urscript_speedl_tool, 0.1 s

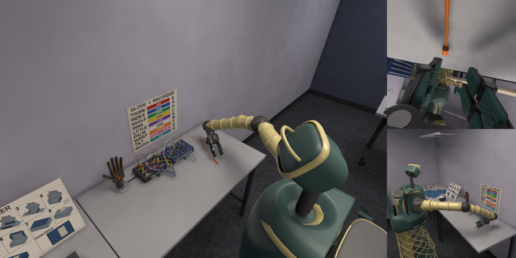R 210 1092 1245, 31 49 -81, 94 0 35, 42. Base. Camera 1152, 2 58 82, 100 -3 0

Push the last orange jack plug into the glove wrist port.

speedl(in_tool([0.014, -0.025, 0.029, -0.04, -0.01, -0.03]), a=5)
rq_move(160)
set_base([0.000, 0.000, 0.00])
